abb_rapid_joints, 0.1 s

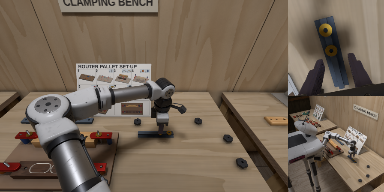R joints -46 102 93 112 80 82 26, 698 -77 67, 1 0 -100, -100 1 -1, 42. Torso joints 554. Base. Head 0 37. Camera 257 0 581, 80 0 -60, 0 -100 0
MoveAbsJ [-46.4,102.4,93.1,111.5,80.0,82.4,26.4], vmax, fine, tool0;
g_MoveTo 41.9;
Set_torso [554.4];
Set_base [0.0,0.0,0.0];
Set_head [0.0,36.7];

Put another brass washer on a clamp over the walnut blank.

MoveAbsJ [-45.5,101.4,94.5,110.6,81.3,81.6,26.5], vmax, fine, tool0;
Set_head [-0.1,36.6];
